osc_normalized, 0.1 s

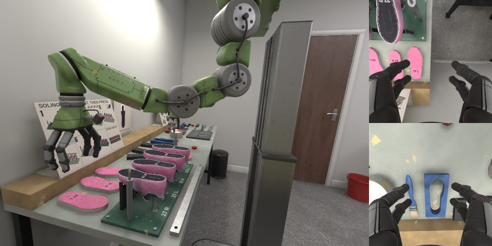R 465 -462 924, 0 0 -100, 1 100 0, 85, tips 19 -50 146, 18 51 147, -18 51 146, -18 -50 147. L 482 406 1015, 0 0 -100, 0 100 0, 84, tips 18 50 146, 18 -50 146, -18 -51 146, -18 50 146. Base. Camera 83 775 1219, 23 -96 -18, -97 -24 5

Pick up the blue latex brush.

[0.000, 0.000, 0.000, 0.000, 0.000, 0.000, -0.35, 0.000, 0.000, 0.000, 0.000, 0.000, 0.000, 0.000, 0.000, 0.000, 0.000, 0.000, 0.000, 0.000, 0.000, 0.000, 0.000, 0.000, 0.000, -0.33, 0.000, 0.000, 0.000, 0.000, 0.000, 0.000, 0.000, 0.000, 0.000, 0.000, 0.000, 0.000, 0.069, -0.132, 0.000]
